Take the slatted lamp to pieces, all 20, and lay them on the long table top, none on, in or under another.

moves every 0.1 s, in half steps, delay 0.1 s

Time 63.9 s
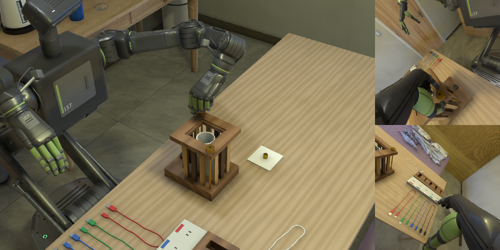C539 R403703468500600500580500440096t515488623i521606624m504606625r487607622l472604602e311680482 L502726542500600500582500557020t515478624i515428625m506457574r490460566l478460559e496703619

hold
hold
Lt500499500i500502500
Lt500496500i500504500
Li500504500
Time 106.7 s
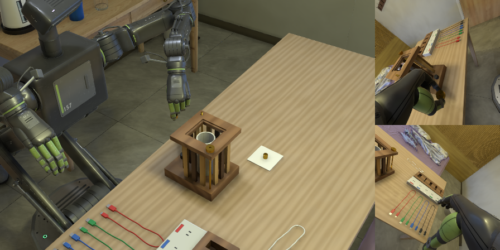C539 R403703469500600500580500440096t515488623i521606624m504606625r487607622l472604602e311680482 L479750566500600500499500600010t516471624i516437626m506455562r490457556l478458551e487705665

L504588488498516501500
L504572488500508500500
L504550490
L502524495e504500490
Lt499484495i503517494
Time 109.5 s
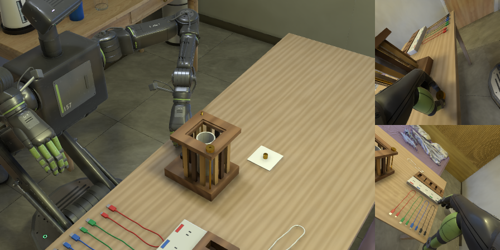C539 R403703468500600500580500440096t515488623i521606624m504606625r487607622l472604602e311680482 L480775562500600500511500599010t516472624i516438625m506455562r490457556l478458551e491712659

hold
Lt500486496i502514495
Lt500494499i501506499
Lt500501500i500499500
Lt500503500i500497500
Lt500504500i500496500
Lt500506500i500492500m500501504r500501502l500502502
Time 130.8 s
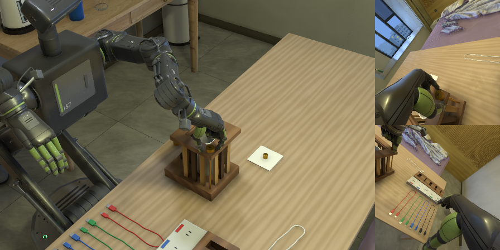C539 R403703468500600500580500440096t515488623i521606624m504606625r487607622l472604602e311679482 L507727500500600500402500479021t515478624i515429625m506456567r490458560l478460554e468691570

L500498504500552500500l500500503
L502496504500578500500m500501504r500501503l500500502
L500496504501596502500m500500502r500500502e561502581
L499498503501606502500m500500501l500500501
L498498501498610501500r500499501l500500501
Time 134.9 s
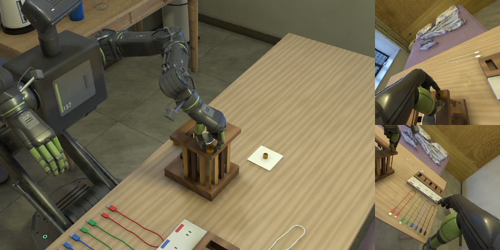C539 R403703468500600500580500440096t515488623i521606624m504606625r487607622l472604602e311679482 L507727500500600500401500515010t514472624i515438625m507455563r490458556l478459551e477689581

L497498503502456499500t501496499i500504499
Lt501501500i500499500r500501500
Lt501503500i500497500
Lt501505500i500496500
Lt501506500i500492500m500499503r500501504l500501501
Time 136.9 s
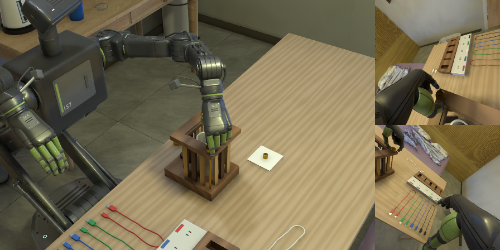C539 R403703468500600500580500440096t515488623i521606624m504606625r487607622l472604602e311680482 L507727500499600501494499600020t515478624i515428625m506457574r490460566l478461559e488701593

L499498503499562498500
L499498503500536500500
hold
hold
L500498504499500498500t500496500i500505500
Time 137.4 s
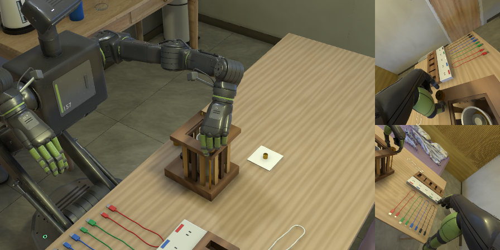C539 R403703468500600500580500440096t515488623i521606624m504606625r487607622l472604602e311679482 L507727500499600500538500593020t515478624i515428625m506457574r490460566l478461559e481700581

L500498504
Li500505500
L499496503t500497500i500505500
Lt500497500i500505500
Lt500497500i500505500
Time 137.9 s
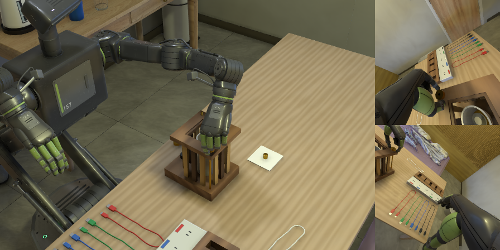C539 R403703468500600500580500440096t515488623i521606624m504606625r487607622l472604602e311679482 L507727500500600500538500593014t515474624i516434626m506457574r490460566l478461559e482701582

L502498504500494500500t500498500i500504499
L502498504500472500500t501493498i501509497m500500498r500500498l501500499e524502538
L502498504500448500500t501486496i502514495m500500497r500500497l501500497
L500498504498428501500t501485496i502515495m500500497
L499496503498414501500t502485496i502515495m500500497r500500497l501500497
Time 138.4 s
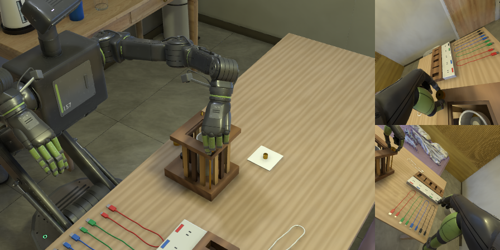C539 R403703468500600500580500440096t515488623i521606624m504606625r487607622l472604602e311679482 L507727500500600501519499598011t515472624i516437625m506456572r490460564l479461558e486701588

L497496503500406500500m500500497r500500497
L497498503500406500500m500500497l500500498e493460509
L498498501498402501500m500500497r500500497l500500498
L498498501500396500500
L498498501500394500500t504485496m500500497r500499497l500499498
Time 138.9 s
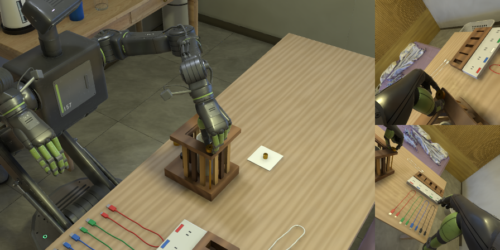C539 R403703468500600500580500440096t515488623i521606624m504606625r487607622l472604602e311680482 L507727500500600500438500579010t513472624i515437625m506456568r490460560l479461554e487693595

L498498501500390500500e441474420
L498498501500394500500t505485496m500500497l500499498
L498498501502408499500
L498498501502430499500i502514496m500499498r500499499l500499499
L499498503500462500500
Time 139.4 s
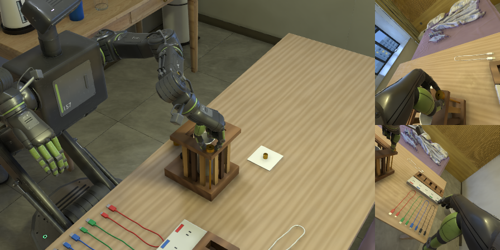C539 R403703468500600500580500440096t515488623i521606624m504606625r487607622l472604602e311679482 L507727500500600500400500496010t513472624i515437625m506456564r490459557l479459552e473689576

hold
Lr499499499
hold
L498498501t503490498i501509498r500499500
Lt500498500i500502500r501500500
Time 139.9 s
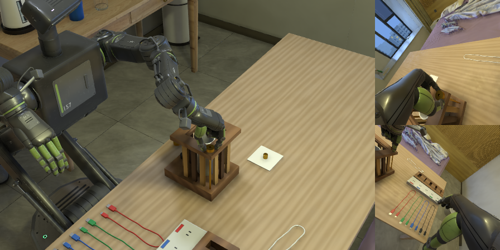C539 R403703468500600500580500440096t515488623i521606624m504606625r487607622l472604602e311679482 L507727500500600500402500480010t514472624i515438625m506455563r490458556l478459551e468690571

Lt500502500i500499500
Lt500504500i500497500r500501500
Lt500506500i500493500m500500501r500501501l500500501
L499498503500498500500t501505500i500493499m500501505r500501504l501502503
Lt501502500m500500506l500502505
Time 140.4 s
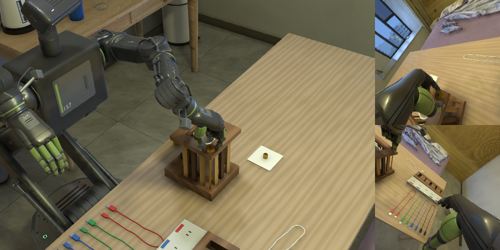C539 R403703468500600500580500440096t515488623i521606624m504606625r487607622l472604602e311679482 L507727500500600500402500480016t513476624i515433626m506455563r491459557l478459551e468690570

L500498504i500498500m500500506r499501507l500501503
L500498504500510500500m500500506l500500502
L500498504500536500500t501500500m500501505r500500504l500500502
L502498504500564500500i500501500m500500502r500500502
L502498504500588500500m500500502l500500502
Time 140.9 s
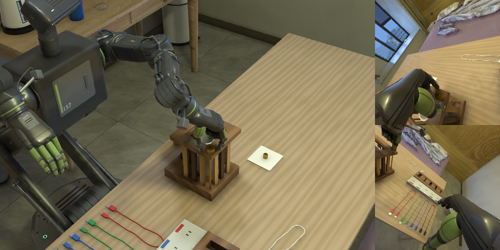C539 R403703468500600500580500440096t515488623i521606624m504606625r487607622l472604602e311679482 L507727500500600500400500491021t514478624i515428625m507456572r490460565l478460556e471690574

L499498503499604503500r500500501
L497496503499608503500l500500502
L499496503498608501500
L499498503498604501500l501501501
L499498503498600501500
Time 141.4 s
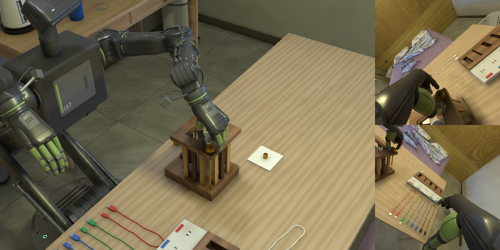C539 R403703468500600500580500440096t515488623i521606624m504606625r487607622l472604602e311679482 L507727500500600501433499574020t515478624i515428625m507456574r490460566l478461559e487695593

L501498502498598501500
L501498502498594501500
L501500502500584500500
L501498502500570500500
L499498503500554500500
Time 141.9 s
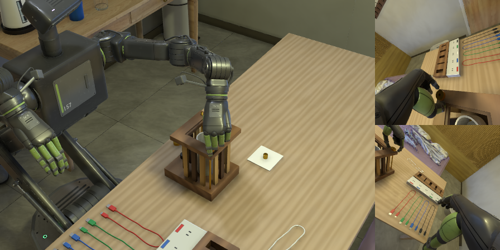C539 R403703468500600500580500440096t515488623i521606624m504606625r487607622l472604602e311680482 L507727500500600500513500599020t515478624i515429625m507456574r490460566l479461559e487702589

L497498503499530498500
hold
hold
Lt500496500i500505500
hold
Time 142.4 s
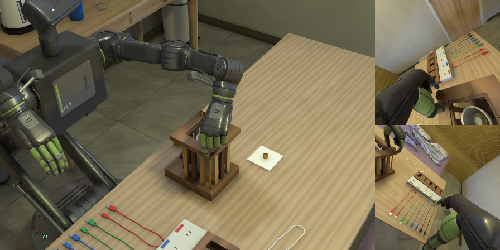C539 R403703468500600500580500440096t515488623i521606624m504606625r487607622l472604602e311679482 L507727500500600500538500593020t515478624i515429625m507456574r490460566l479461559e481701581

Lt500496500i500505500
Lt500497500i500505500
Lt500497500i500505500
Lt500497500i500505500
Lt499500500i500502499
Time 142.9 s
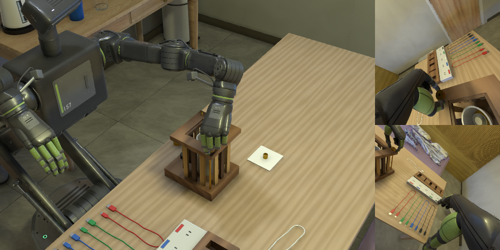C539 R403703468500600500580500440096t515488623i521606624m504606625r487607622l472604602e311679482 L507727500500600500538500593012t515473624i515435626m507456574r490460566l479461559e481701581

Lt500494499i501508498m500500499r500500499l500499499
Lt501488497i502513496m500500497r500500497l500500498
Lt502485496i503516495l501500497
L502496504500490500500m500500497r500500497l501500497
L502496504500468500500t501485496i502516495m500500497r500500497e528504542
L500498504498448501500m500500497r500500497l500500498
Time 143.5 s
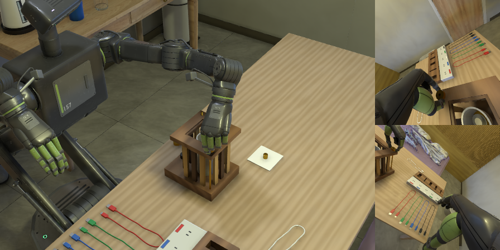C539 R403703468500600500580500440096t515488623i521606624m504606625r487607622l472604602e311679482 L507727500500600501532499595009t515472624i516438625m507456571r490460562l479461556e482701582

L500498504498428501500m500500497r500500497l500500498
L500498504500414500500t502484496m500500497r500500497l500500498
L500498504500406500500
L499498503500402500500m500500497r500499498l500499498e492460508
L499498503500398500500
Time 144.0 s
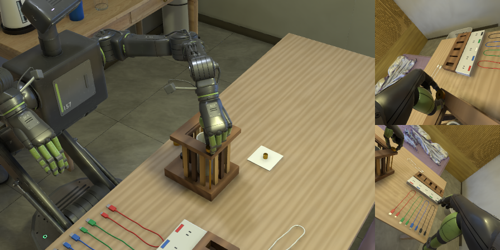C539 R403703468500600500580500440096t515488623i521606624m504606625r487607622l472604602e311679482 L507727500500600501460499591009t515471624i515437626m507456567r491460559l479461553e489699595

L499498503500394500500m500500497r499499498
L498498501498390501500
L498498501500390500500m500499498r499499499l500499499e439476419
L498498501500398500500
L498498501500412500500
